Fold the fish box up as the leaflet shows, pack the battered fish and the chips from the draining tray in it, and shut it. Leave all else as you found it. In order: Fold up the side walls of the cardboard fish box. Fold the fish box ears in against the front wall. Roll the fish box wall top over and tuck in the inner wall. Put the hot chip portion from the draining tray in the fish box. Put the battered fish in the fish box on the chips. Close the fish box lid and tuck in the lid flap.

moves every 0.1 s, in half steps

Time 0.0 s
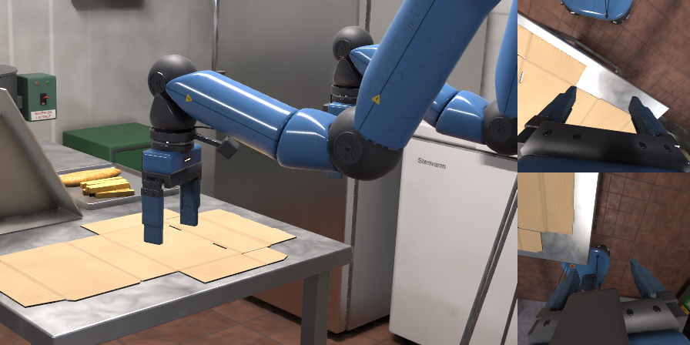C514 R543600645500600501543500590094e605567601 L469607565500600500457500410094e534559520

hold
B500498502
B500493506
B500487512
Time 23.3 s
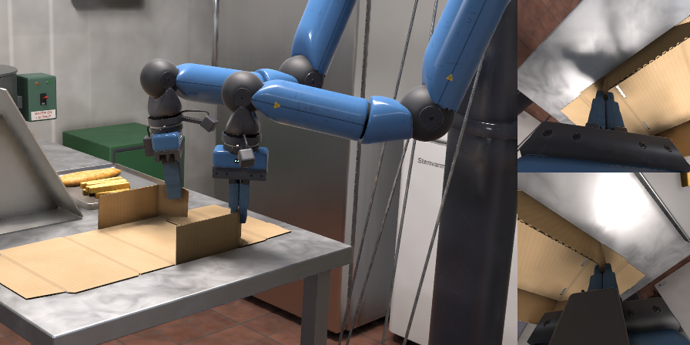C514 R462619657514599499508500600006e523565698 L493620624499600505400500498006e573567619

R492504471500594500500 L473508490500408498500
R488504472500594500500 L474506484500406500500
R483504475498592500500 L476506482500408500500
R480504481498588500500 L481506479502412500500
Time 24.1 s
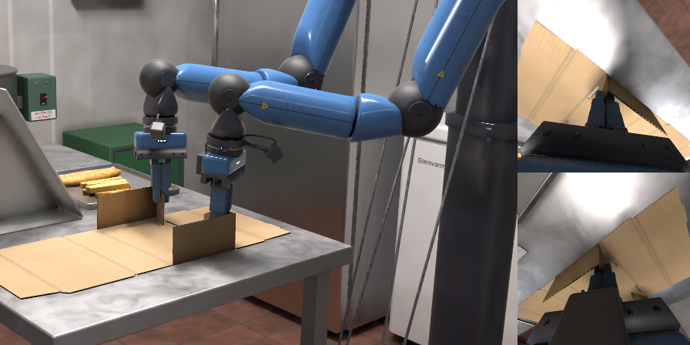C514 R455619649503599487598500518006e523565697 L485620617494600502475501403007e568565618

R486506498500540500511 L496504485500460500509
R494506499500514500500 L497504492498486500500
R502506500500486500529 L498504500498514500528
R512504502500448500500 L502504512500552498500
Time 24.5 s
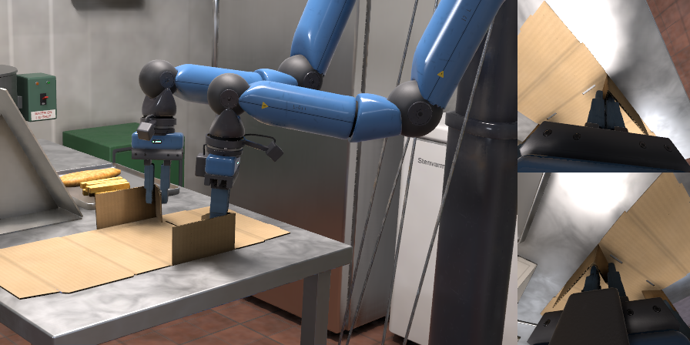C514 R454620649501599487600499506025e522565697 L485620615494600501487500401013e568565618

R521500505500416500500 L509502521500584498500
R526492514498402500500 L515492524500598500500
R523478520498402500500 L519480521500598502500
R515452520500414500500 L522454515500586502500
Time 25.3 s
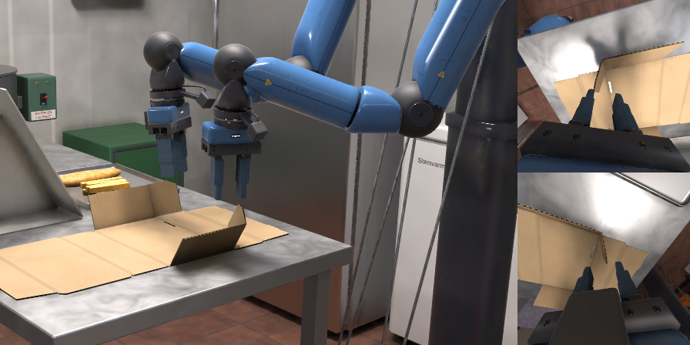C514 R463606655510599494525503597050e524565698 L488607619499600506404500470035e568565618

R541490510495418509500 L477492464498540500540
R545496512495418509500 L477496464498540500540
R545500512495418509500 L477496462498540500540
R545504512495418507500 L477500462498540500540
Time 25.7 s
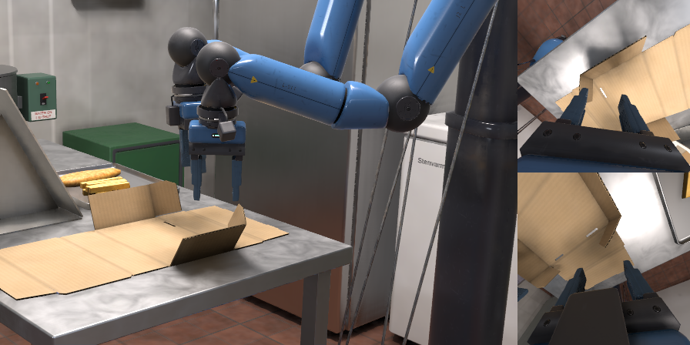C514 R472605657506600495463507593070e533568702 L483606611501600505400501501063e561562615

R545508512497418508500 L477504462500540500531
R543512512497420508500 L475506462500542500500
R541516512499418508500 L477508462498542500500
R539520512499418508500 L477508464498540500500
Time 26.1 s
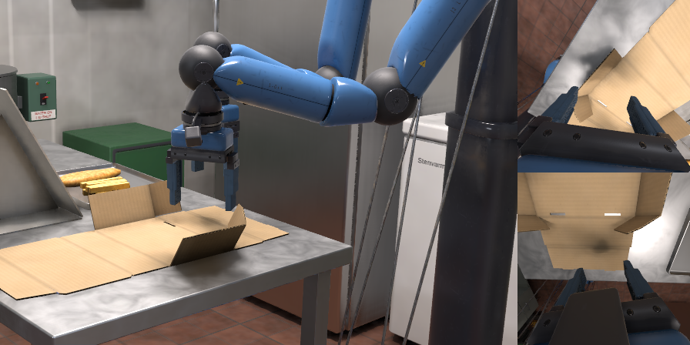C514 R482607660503600495415505553070e542570708 L478608602503600504405502532094e555558612

R539522510499418508500 L477510466500540500500
R535526509499418508500 L477516464500540500500
R531530508501418508500 L480520467498540500500
R525536508501418508500 L484528473498540502500
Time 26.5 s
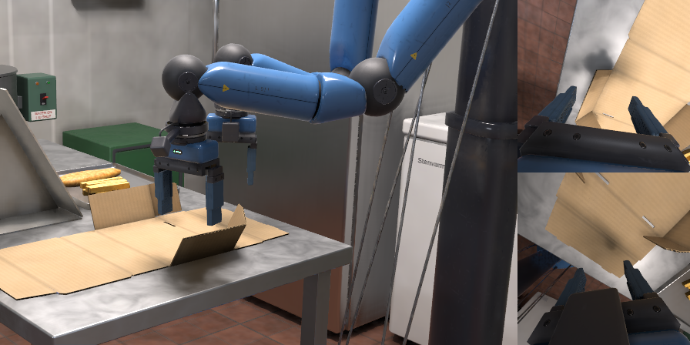C514 R490613662499600496400499493070e550571714 L473611595505600502420502560094e549554609

R520540505501418508500 L487536480498538502500
R514544504501418508500 L491550493500524500500
R508544503503424507500 L495562503500508500500
R502544500501454504500 L495562509
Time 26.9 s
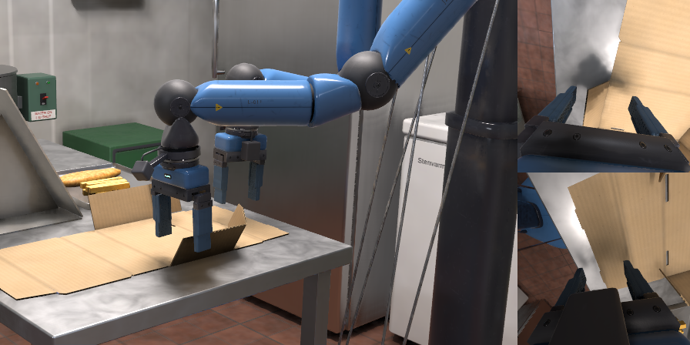C514 R493623663496600496422495437070e555571717 L471622593505600501432503574094e546552608

R500542500500484502500 L491554509
R500532500 L493546505
R500520500 L497538504
R500510498 L504532501
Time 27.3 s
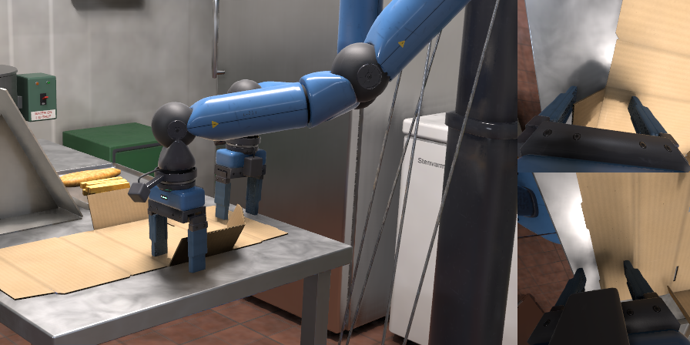C514 R493629663495600496427494432070e555571718 L469630594503600502432501574092e542548607

hold
hold
hold
R474506484500502498500
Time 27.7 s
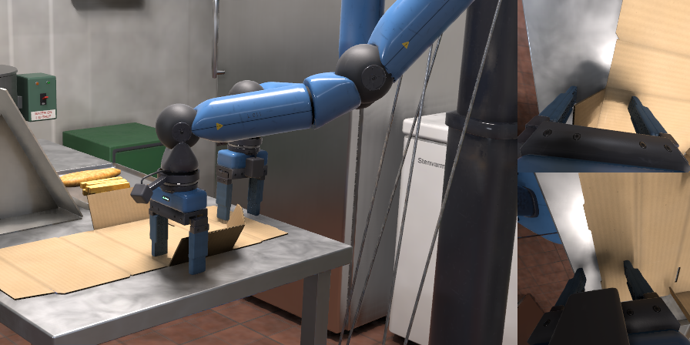C514 R494630663496600496427494432071e555571718 L469630594501600503432498574093e543549607

R458508472500504498500
R454508469
R463506475
R474506482
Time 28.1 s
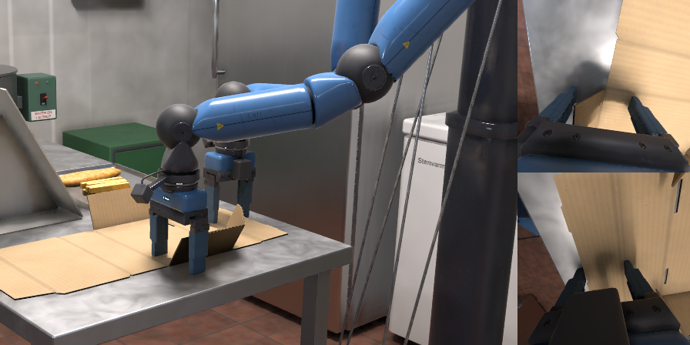C514 R488630659497600497426496433071e548571712 L469630594500600503432498574093e543549607

R478504483
R480500485
R482494485
R484484484
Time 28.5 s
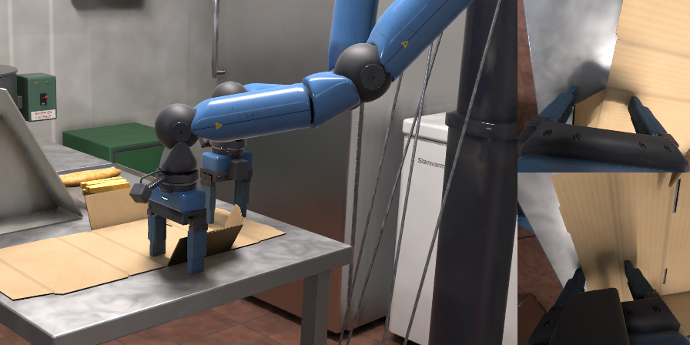C514 R486630658498600498426497432073e547571711 L468630594500600502432498573093e543549607

R484474484
R480468481
R477466479
R473466474
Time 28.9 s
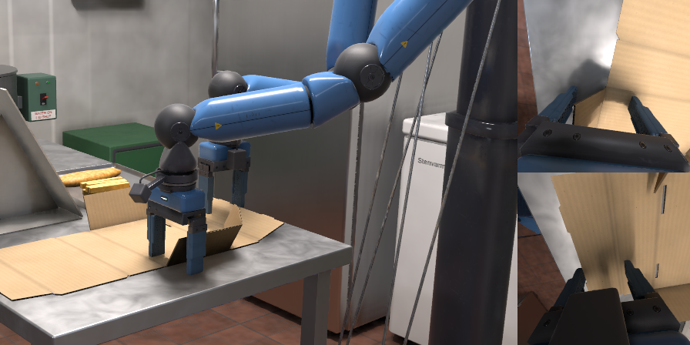C514 R486624657498600498426497432073e546571710 L468630594500600502432498573093e543549607

R470468469
R463468462493502507500
R458472458490502511507
R450480452484500514500
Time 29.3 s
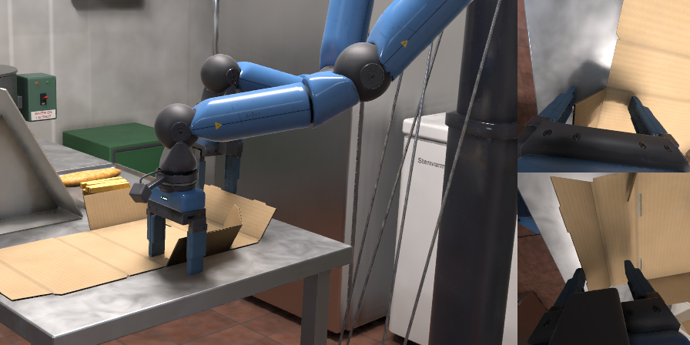C514 R481615653496600497426496433073e541570705 L468630594500600502431499573093e542549607

R452488453479500519500
R479500479476502525500
R516508512474502527500
R538512532474502527500
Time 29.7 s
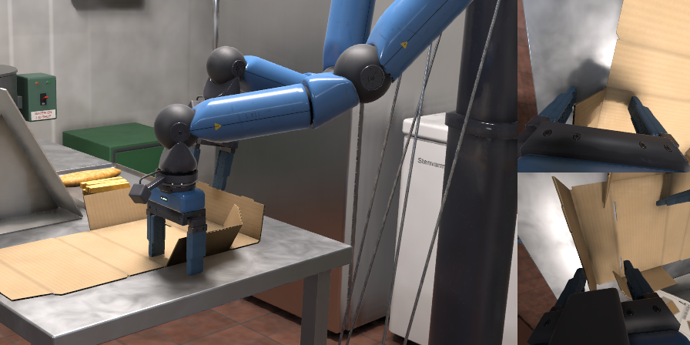C514 R476611649484598486428478434071e547571710 L468630594500600502431498573093e543549607

R541514538472506524509
R520510547467526516500
R492506559463546507512
R473512563460556498500
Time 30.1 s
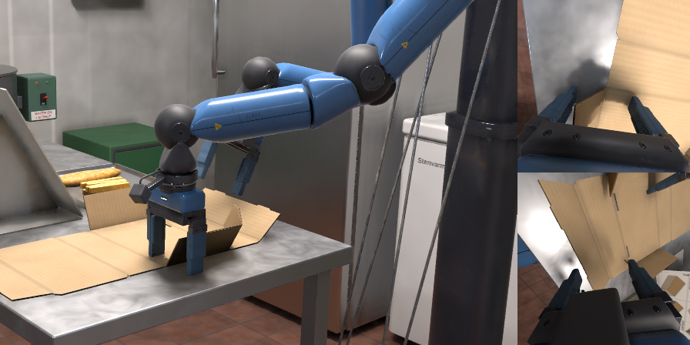C514 R483613661465588468423453456092e567569725 L468630593500600503432498573093e543549607

R465518562461560490500
R456524552464564487500
R450528541466566483500
R455534534467572477500
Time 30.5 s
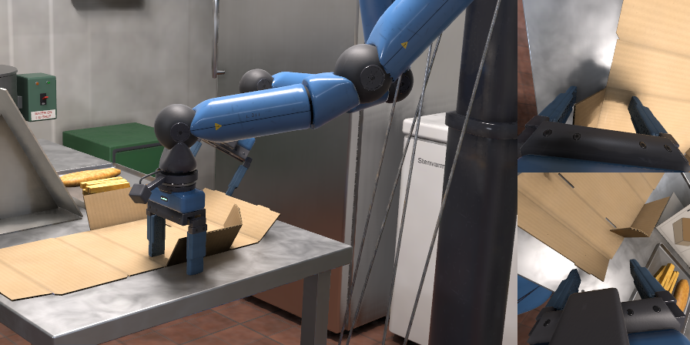C514 R474618673456581462411457511092e574568723 L468630594500600502432498573093e543549607

R460536527465576473500
R468534514464578473500
R475530505463574475500
R484520498478546485500
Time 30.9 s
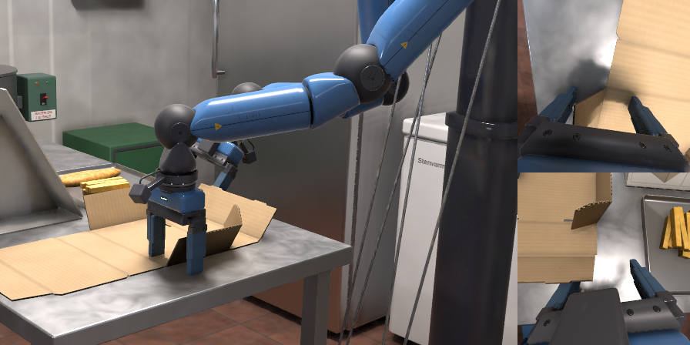C514 R468625677451581466428485568092e571569721 L468630594500600502432498573093e543549607

R490508499493516495500
hold
hold
R496502497
hold
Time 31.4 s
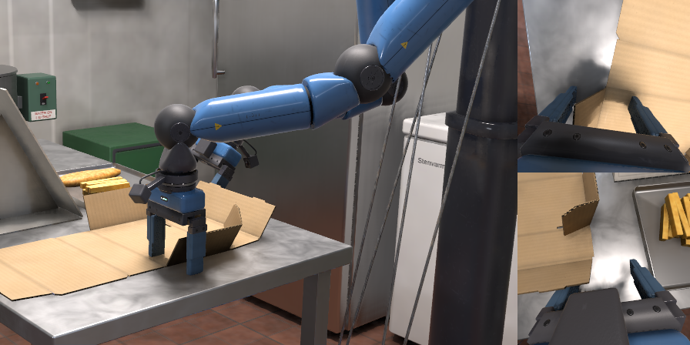C514 R467626676451581467433489573092e571569721 L468630594500600502432498573093e543549607

R493502495
R485502490500498498500
R479494489497498495500
R479484489491500493500
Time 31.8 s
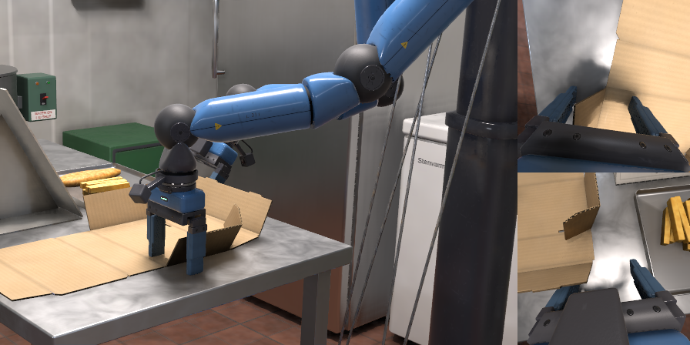C514 R465624675453581465432491573092e568569720 L468630594500600502431498573093e543549607

R480476487486500488500
R478472485482500483500
R475472480480502481500
R471476476480504481500
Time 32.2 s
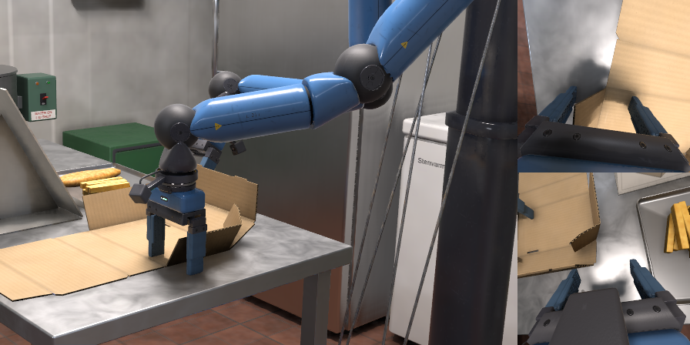C514 R462618672463581455432509573092e562570717 L468630594500600502431498573093e543549607

R470480469481506479500
R471486465479508477500
R469490463481508475500 L511528508497502490473
R469494461483506475500 L506528513
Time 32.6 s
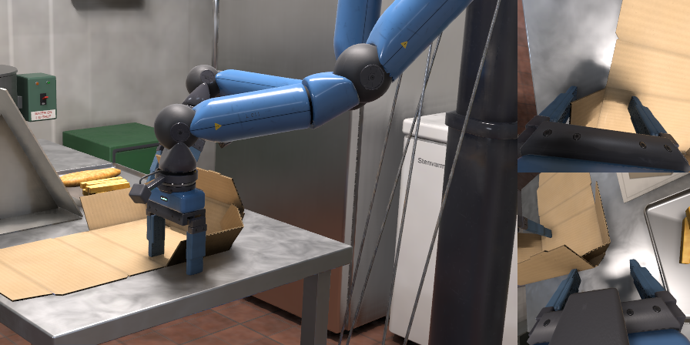C514 R456615665474579445439531573092e550571714 L468630594500600503431498573092e543549607

R471500462485506478500 L502528516495502489460
R471506465487506480500 L499528520
R472510470488504482500 L501528518
R473510474490502484500 L506528515
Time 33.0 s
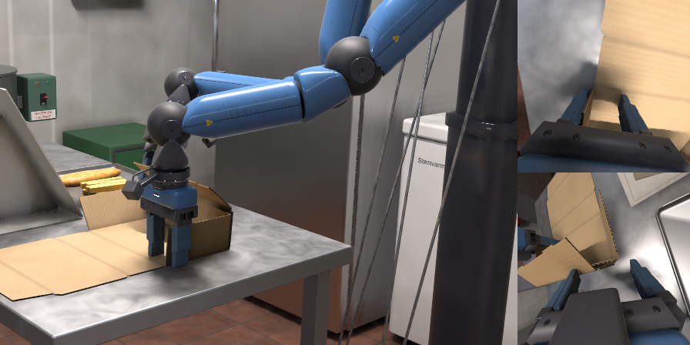C514 R452615659482576438446545571092e540570712 L465630597500600502431498573055e539546608

R480508481493500489500 L513528508
R488504488
L514528504499502490500
R492506497502502500500
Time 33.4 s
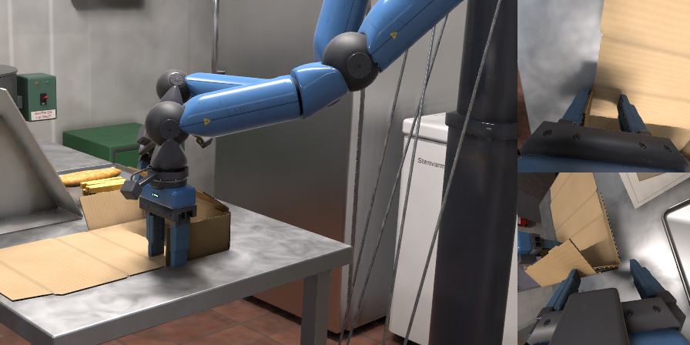C514 R450615656486575435448550569092e535569711 L464630597501600502431499573052e538545608

hold
hold
R495502489495494507485
R499498482490488513467
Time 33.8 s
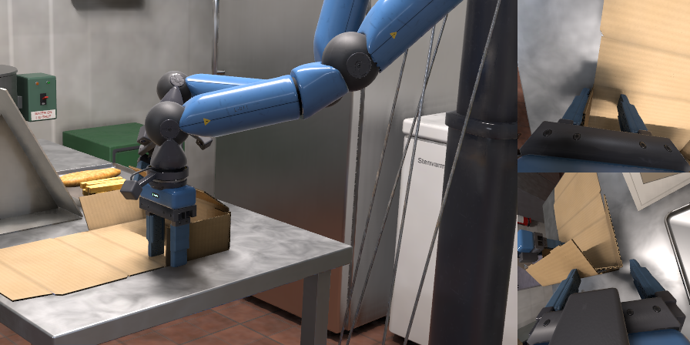C514 R450615655486572432444550566092e536569711 L464630597501600502432499573052e538545608

R503496480491496509500
R507494483494506501460
R506496485495514493460
R506500489495518491460
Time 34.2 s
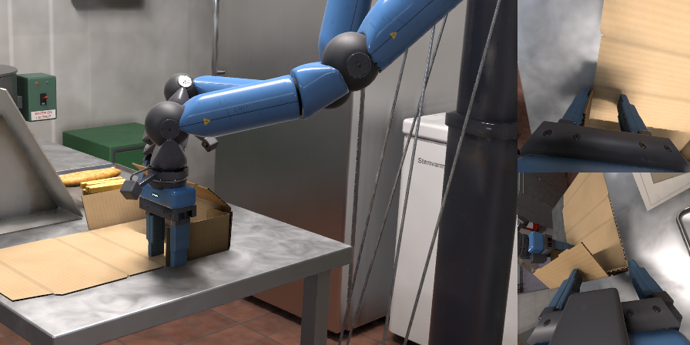C514 R452613652482568429448554566080e539570712 L464630597501600502432499573052e538545608

R501502494497512493462
R496506497
hold
hold
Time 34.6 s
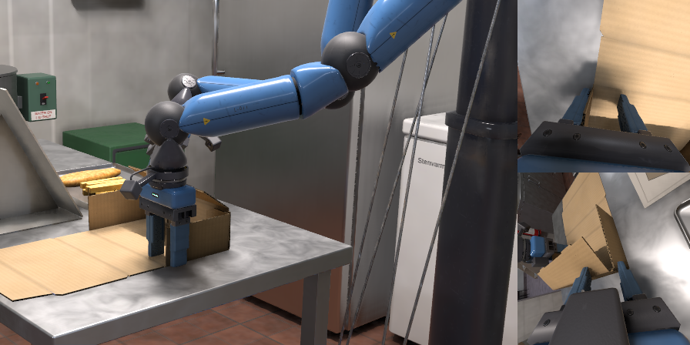C514 R453613652480568430451555567050e541570712 L464630597501600501432499573052e538545608

hold
hold
R493506491507506493500
R494506487514512488508
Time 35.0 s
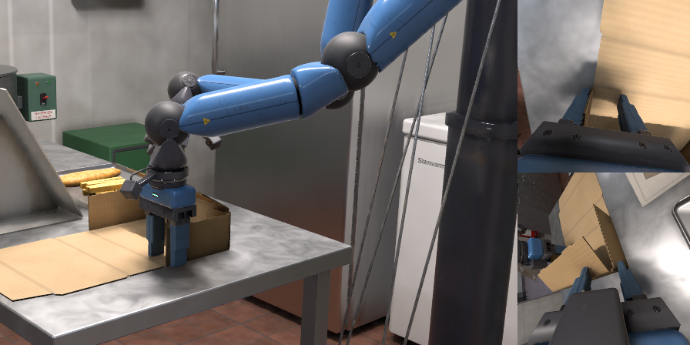C514 R453613652480572433455554571050e541570712 L464630597501600501432500573052e538544608

R492506483520520485500
R491506479525524481520
R492512473534520477500 L515530506
R493516467540512473534
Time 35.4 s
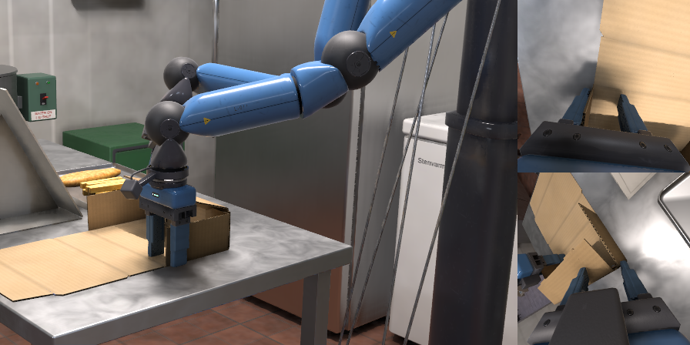C514 R452612650483587453474542587067e536569709 L464630597501600501431500573052e537544608

R494522469549502471500
R497522477550496473500
R498516486533496482500
hold
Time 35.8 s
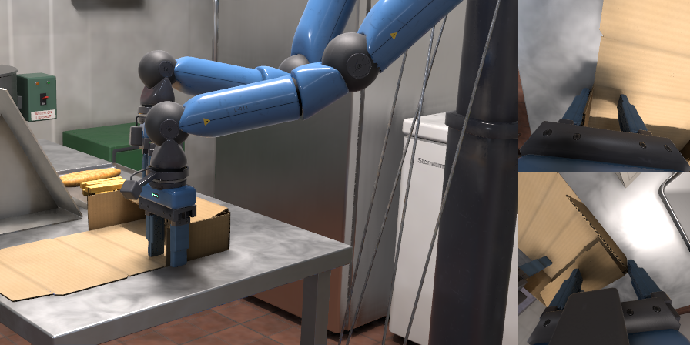C514 R452615647498598478478521595084e522565698 L464630597501600502431499573052e538545608

hold
R497506493500498500500
hold
hold
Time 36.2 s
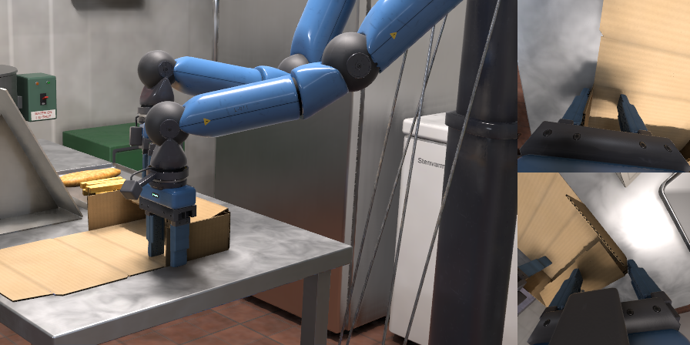C514 R452615647498598479478520595084e522564698 L464630597501600501431499573052e538545608

R495516491514492498505
R493524491525488495496
R491528493525490495500
R492530497518492499484
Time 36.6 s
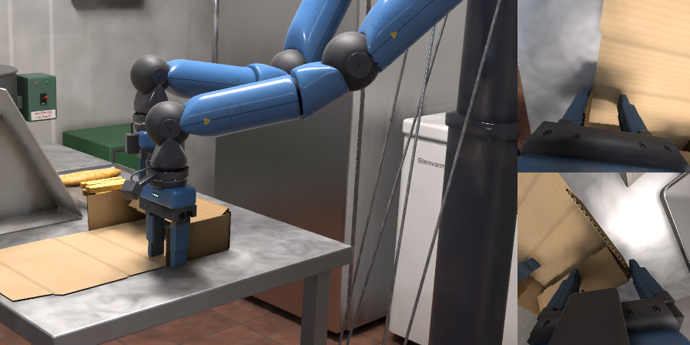C514 R451618646501600494472506596089e517562693 L464630597501600501431499573052e538545608

R495528507514494500500
R494522513510496501472
R497522510504494501500
R497524508500494498508
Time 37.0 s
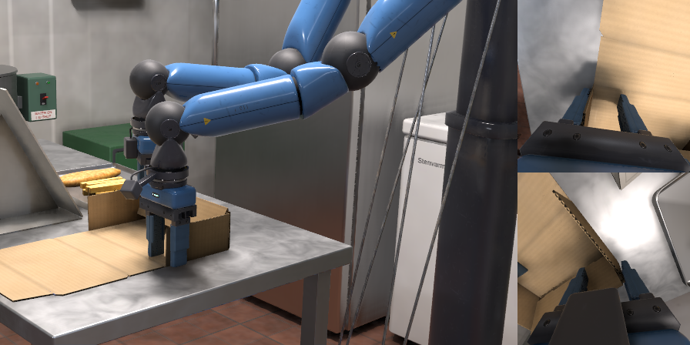C514 R450620649499600500470500595063e517561692 L464630597500600501431499573052e538544608

R496524516500502498500
R497524522502516498500
R507520521505548497500
R520512513503578496471
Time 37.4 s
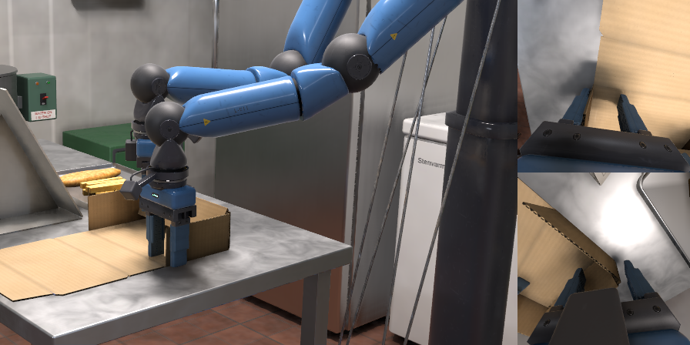C514 R451621651500600500489500599072e518562693 L464630597501600502432499573052e538545608

R524510499502592498500
R520510487502594498460
R513508482502590498460
R506508485502578498460
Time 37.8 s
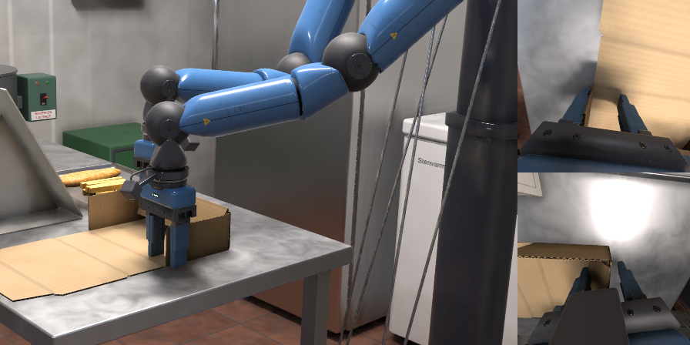C514 R455622648499600500561501579043e521563694 L464630597501600502432499573052e538545608

R501508492502548498460
R500508502
hold
R496510499
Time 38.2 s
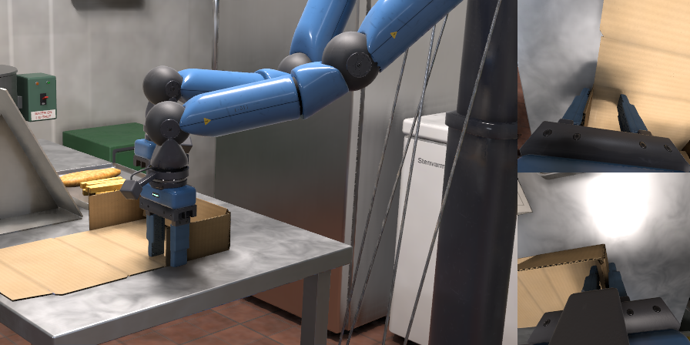C514 R456622648498600499572501569020e521563694 L464630597501600501432499573052e538544608

hold
hold
hold
hold
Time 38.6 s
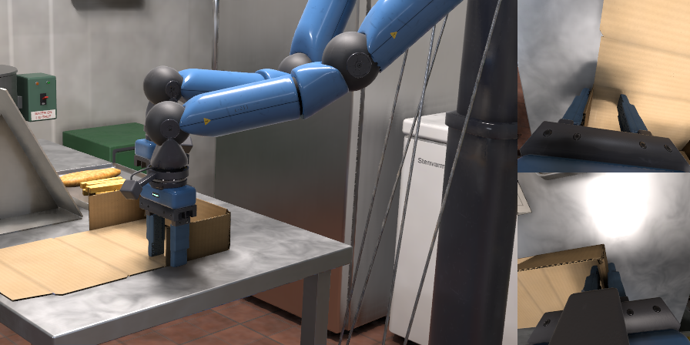C514 R456622648499600500572501569018e522563694 L464630598500600501432499573052e538545608

hold
hold
hold
hold
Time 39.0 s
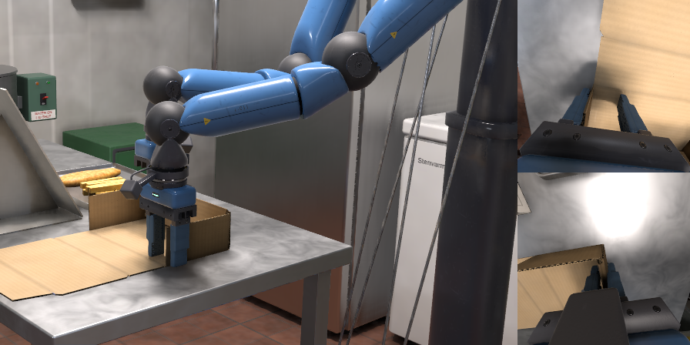C514 R456622648499600500572501569017e522563694 L464630598501600501432499573052e538544608

hold
hold
R493510495501498496500
hold
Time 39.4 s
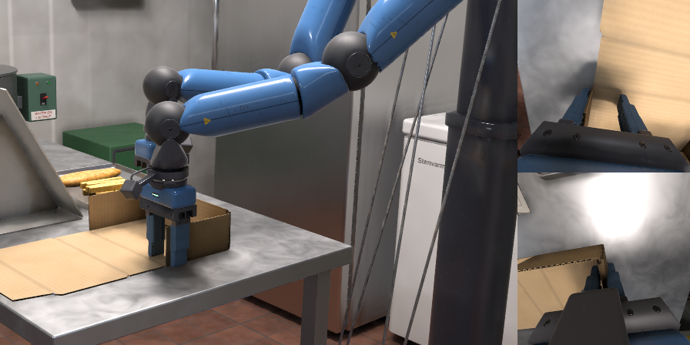C514 R456622648499600500572500569016e521563694 L464630597500600501432499573052e537544608

hold
hold
hold
hold
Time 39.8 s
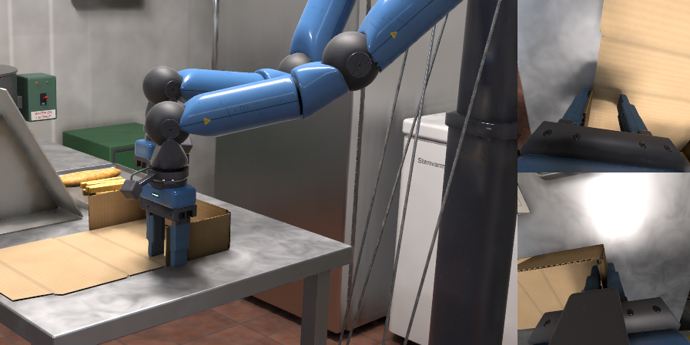C514 R456622648499600500572500569016e521563694 L464630598500600501432499573052e537544608

hold
L514518504499502490511
L514502504
R493510495500498498504 L514470504
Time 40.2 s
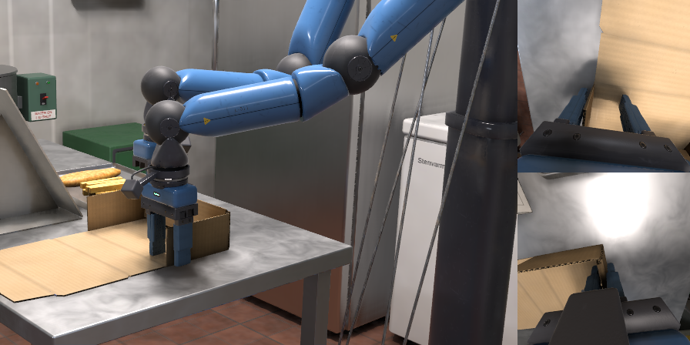C514 R455622648499600500572501570015e521563694 L466629598503600501432501573063e539546609

L506434503
L502414500
R504508503 L504418503500494498460
L510440512500470502460
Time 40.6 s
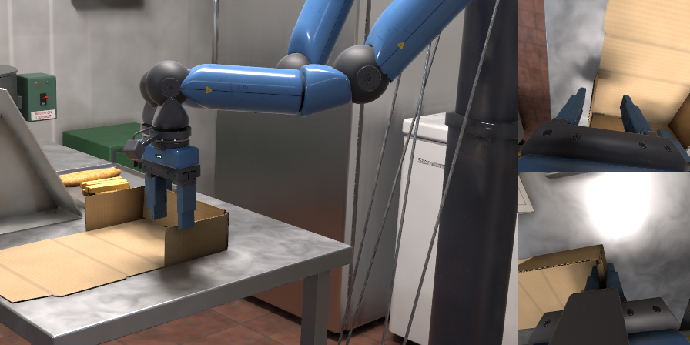C514 R455622647499600500572501570014e521563693 L466612599503600501429502570063e543550610

L519462523497446506460
L526478532499434510500
L529486536501430510460
L531492537503430508460
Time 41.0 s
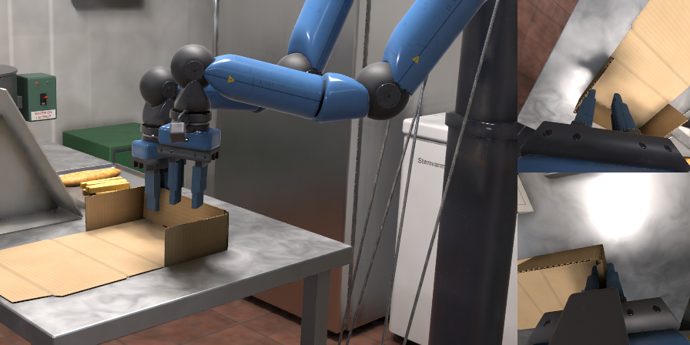C514 R455622647499600500572501570014e521563693 L471607605497600500406497534030e552557613

L529494536505432509470
L529498536505432509500
L531502537507432509500
L531506539509432509500
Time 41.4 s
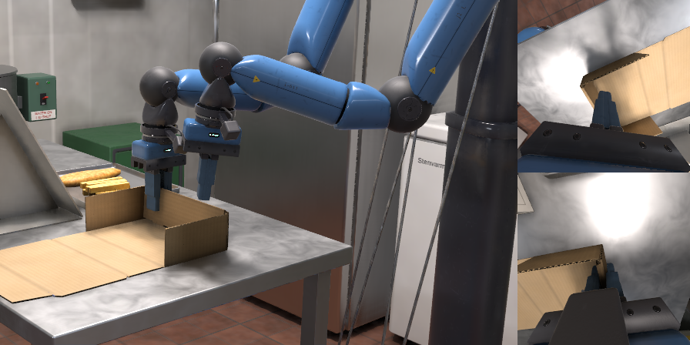C514 R455622647499600500572501570014e521563693 L479607614488599500404488476000e563563617

L527510536511432510500
L518516527513432510500
L510520516513436510500
R504510503 L503522507507462505500
